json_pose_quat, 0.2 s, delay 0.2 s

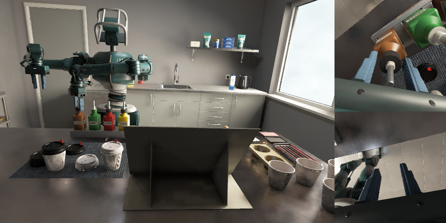R 278 -379 262, 0 0 -100, 1 -100 0, 36. L 364 -130 164, 0 0 -100, 72 69 0, 47. Base. Camera 1457 290 467, -96 7 -27, 6 100 5
{"right": {"position": [0.278, -0.379, 0.262], "rotation": [0.000, 1.000, 0.004, -0.002], "gripper": 0.036}, "left": {"position": [0.364, -0.130, 0.164], "rotation": [0.002, 0.394, 0.919, 0.000], "gripper": 0.047}, "base": [0.000, 0.000, 0.000]}

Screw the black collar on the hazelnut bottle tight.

{"left": {"position": [0.364, -0.130, 0.163], "rotation": [0.002, -0.046, 0.999, 0.001]}}
